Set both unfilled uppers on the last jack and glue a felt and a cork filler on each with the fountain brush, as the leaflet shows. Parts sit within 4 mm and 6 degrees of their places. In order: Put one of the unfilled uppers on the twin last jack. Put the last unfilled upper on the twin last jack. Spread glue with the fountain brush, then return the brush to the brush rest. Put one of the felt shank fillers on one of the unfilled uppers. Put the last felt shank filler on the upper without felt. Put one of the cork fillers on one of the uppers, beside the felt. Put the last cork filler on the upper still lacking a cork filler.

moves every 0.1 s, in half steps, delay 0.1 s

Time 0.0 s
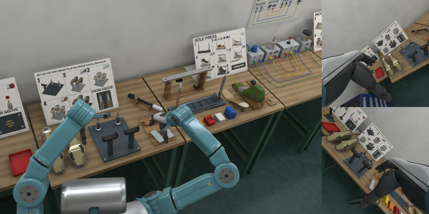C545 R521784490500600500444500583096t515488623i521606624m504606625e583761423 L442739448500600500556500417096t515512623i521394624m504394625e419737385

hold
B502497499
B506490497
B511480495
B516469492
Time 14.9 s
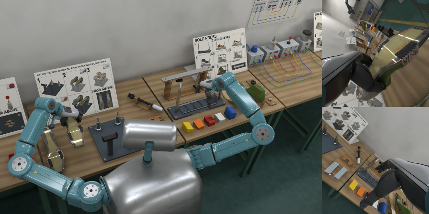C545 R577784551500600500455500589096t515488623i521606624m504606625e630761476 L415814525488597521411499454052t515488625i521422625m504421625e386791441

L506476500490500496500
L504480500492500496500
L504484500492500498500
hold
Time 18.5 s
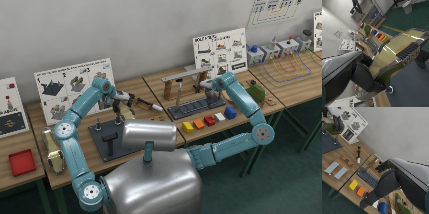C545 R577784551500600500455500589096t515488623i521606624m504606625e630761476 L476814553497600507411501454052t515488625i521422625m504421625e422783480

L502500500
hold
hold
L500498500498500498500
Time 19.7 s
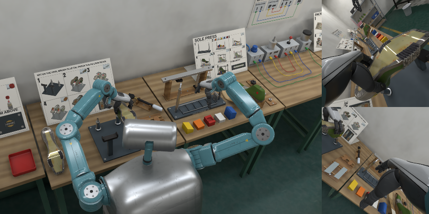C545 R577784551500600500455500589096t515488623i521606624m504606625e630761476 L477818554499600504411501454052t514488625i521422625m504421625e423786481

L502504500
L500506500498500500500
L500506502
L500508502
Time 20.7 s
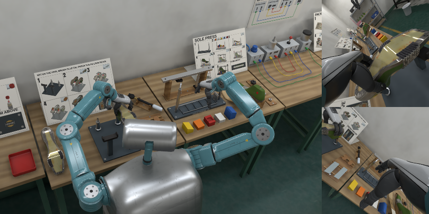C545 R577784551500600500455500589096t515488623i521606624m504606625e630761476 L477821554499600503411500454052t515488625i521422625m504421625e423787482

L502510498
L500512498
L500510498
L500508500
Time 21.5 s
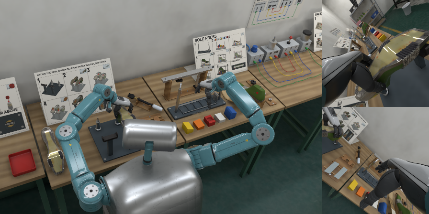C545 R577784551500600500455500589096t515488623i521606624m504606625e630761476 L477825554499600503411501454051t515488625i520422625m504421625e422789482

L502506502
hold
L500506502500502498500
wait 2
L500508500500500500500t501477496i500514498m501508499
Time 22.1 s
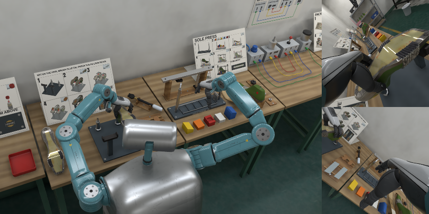C545 R577784550500600500455500589096t515488623i521606624m504606625e630761476 L477825554500600503411501454051t515488625i521422625m504421625e422790482

L500506500t500492500i500505500m500503500
L500504500t500501500i500499500m500499500
L500502500t500501500i500499500m500499500
L500500498t500501500i500498500m500498500
L498496498t500501500i500498500m500498500
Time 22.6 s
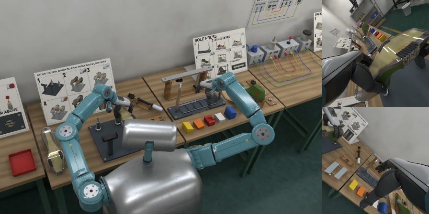C545 R577784551500600500455500589096t515488623i521606624m504606625e630761476 L477825554500600503411501454056t515491625i521420625m504420626e422790482

L500490500t500504500i500494500m500494500
L500484500t500509500i500489500m500490500
L500476500t500512500i500485500m500486500
L500468500
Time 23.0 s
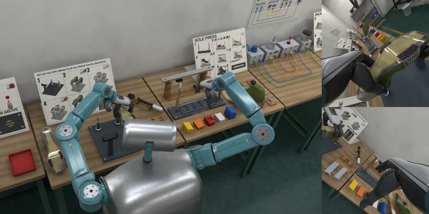C545 R577784551500600500455500589096t515488623i521606624m504606625e630761476 L477823554500600503411501454071t515497625i521411626m504411626e422789482

L500460500i500495500
L498454500
L498446498
L498446498
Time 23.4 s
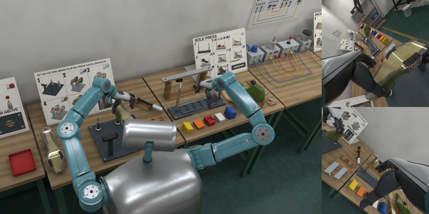C545 R577784551500600500455500589096t515488623i521606624m504606625e630761476 L476814554500600503411501454086t515504625i521403626m504403626e424784482

L498466500
L500488500
hold
hold
hold
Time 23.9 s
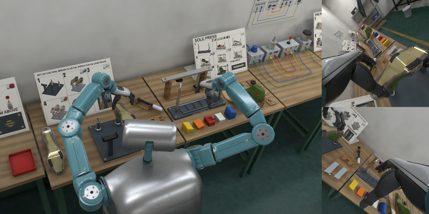C545 R577784551500600500455500589096t515488623i521606624m504606625e630761476 L476807553500600503411501454086t515504625i521403626m504403626e426780482

hold
L500502500
hold
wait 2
L470484483504500502500
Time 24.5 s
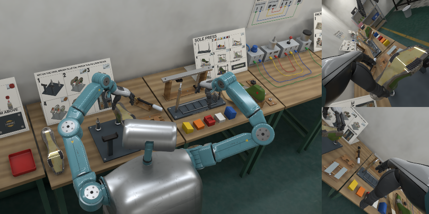C545 R577784551500600500455500589096t515488623i521606624m504606625e630761476 L476808553500600503411501454086t515504625i521403626m504403626e426780482

L441468465506500504500
L431468457508500504500
L435482455508500504500
L433496455508500506500
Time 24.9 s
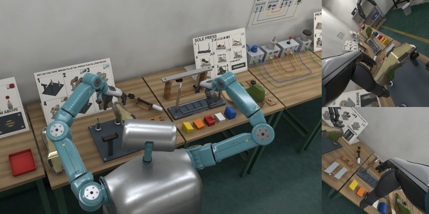C545 R577784550500600500455500589096t515488623i521606624m504606625e630761476 L465802547497600508411501454086t515504625i521403626m504403626e416779475

L431502455510500506500
L431506455510500506500
L431508455510500506500
L433510455510502508500
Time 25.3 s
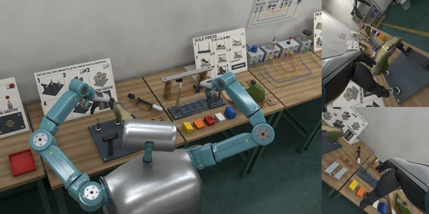C545 R577784551500600500455500589096t515488623i521606624m504606625e630761476 L450803537493598516411501454086t515504625i521403626m504403626e402780463

L433510455512502508500
L435510455512500508500
L435512455510500506500
L437512457510500506500
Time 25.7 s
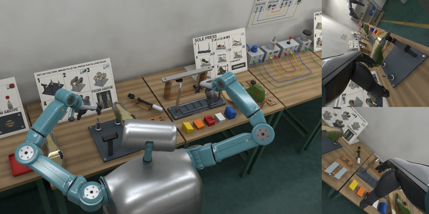C545 R577784551500600500455500589096t515488623i521606624m504606625e630761476 L435805528488596526411501455086t515504625i521403626m504403626e391784449

L441514461510500508500
L445514463510500508500
L447516465510500506500e481512438
L449516469510502506500
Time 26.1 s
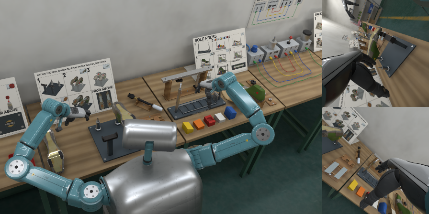C545 R577784551500600500455500589096t515488623i521606624m504606625e630761476 L422808520483593534411500455086t515504625i521403626m504403626e385788436

L453516471508502506500
L457514473508500504500
L461518473506500504500
L464524477506500504500
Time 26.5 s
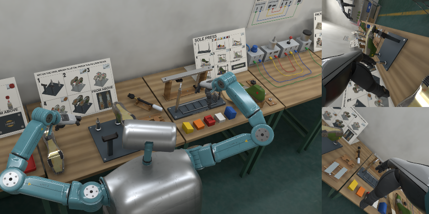C545 R577784550500600500455500589096t515488623i521606624m504606625e629762476 L412811514480589540411500455086t515504625i521403626m504403626e382792424

L466530479506500504500
L466532481506500504500
L470534483506500504500
L472534485506500504500
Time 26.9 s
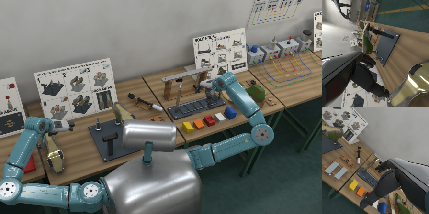C545 R577784551500600500455500589096t515488623i521606624m504606625e629762476 L404817510478587545411500455086t515504625i521403626m504403626e381795414

L472536487504500502500
L476534488504500502500
L478532492504500502500
L480530492504500502500
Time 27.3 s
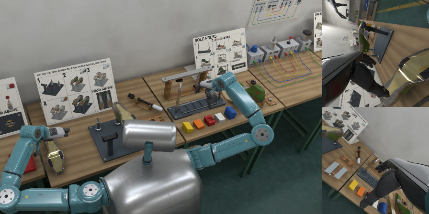C545 R577784551500600500455500589096t515488623i521606624m504606625e629762476 L399825507476585548411500455086t515504625i521403626m504403626e381798408

L480528490504500502500
L484524492
L486522494502500502500
L492512496
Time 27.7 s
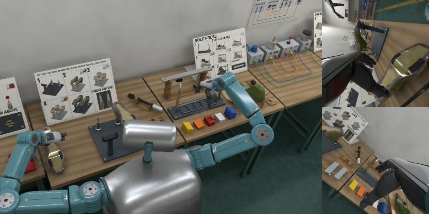C545 R577784551500600500455500589096t515488623i521606624m504606625e629762476 L395831506475583550410500455086t515504625i521403626m504403626e382800404

L498504498
hold
L500500500
L498502500
L496516504
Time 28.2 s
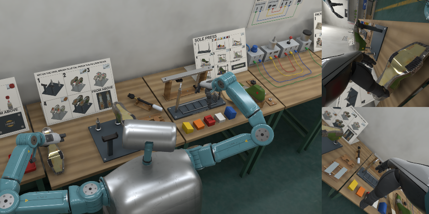C545 R577784551500600500455500589096t515488623i521606624m504606625e629762476 L394832505475583550410500455086t515504625i521403626m504403626e382800403

L494532510
L492538512
L494536510
L496532508
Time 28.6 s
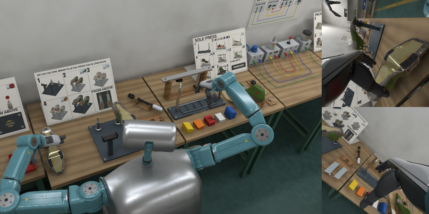C545 R577784551500600500455500589096t515488623i521606624m504606625e629762476 L393838507475583550410500455086t515504625i521403626m504403626e382801404

L494530508
L494526506
L494524504
L496520504
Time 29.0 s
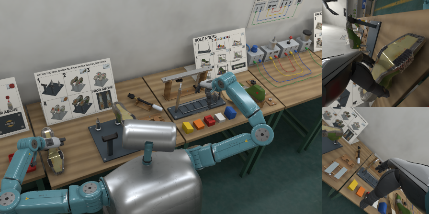C545 R577784551500600500455500589096t515488623i521606624m504606625e629762476 L392844509475583550411500455086t515504625i521403626m504403626e382803405

L498518504
L498514504
L498510502
hold
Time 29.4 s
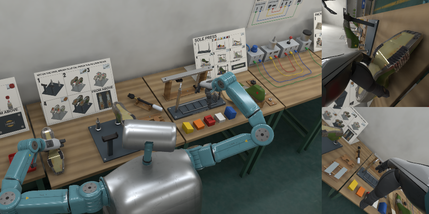C545 R577784551500600500455500589096t515488623i521606624m504606625e629762476 L391848510475583550410500455086t515504625i521403626m504403626e382804406

hold
L500500500
hold
Lt500498500i500501500m500502500
Lt500496500i500504500m500504500
Lm500504500
Lt500497500i500503500m500505500
Lt500497500i500503500m500505500
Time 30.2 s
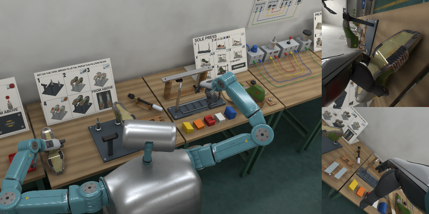C545 R577784551500600500455500589096t515488623i521606624m504606625e629762476 L391848510475583550410500455079t515500625i521407626m504407626e382805406

Lt500497500i500503500m500505500
Lt500497500i500503500m500505500
Lt500497500i500503500m500505500
Lt500497500i500503500m500505500
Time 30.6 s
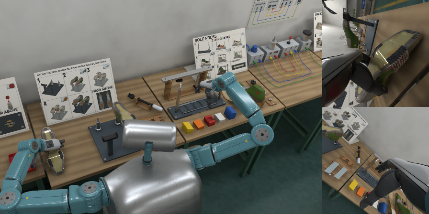C545 R577784551500600500455500589096t515488623i521606624m504606625e629762476 L391848510475583550410500455071t515497625i521410626m504413626e382805406

Lt500497500i500503500m500505500
Lt500497500i500503500m500505500
Lt500497500i500503500m500502500
Lt500497500i501504500m500500499
Lt500496500
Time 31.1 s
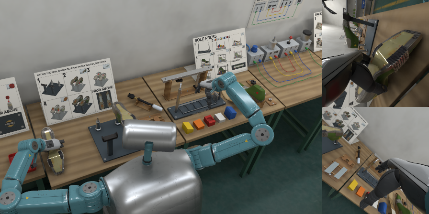C545 R577784551500600500455500589096t515488623i521606624m504606625e629762476 L391848510475583550410500455061t515493625i521415626m504418626e382805406

Li500504500
Lt500496500i500505500
Lt500496500
Lt500501500i500499500
Lt500491499i500506499m500503500
Lt501479497i499514498m500507499
Lt502471494i499520496m501510498
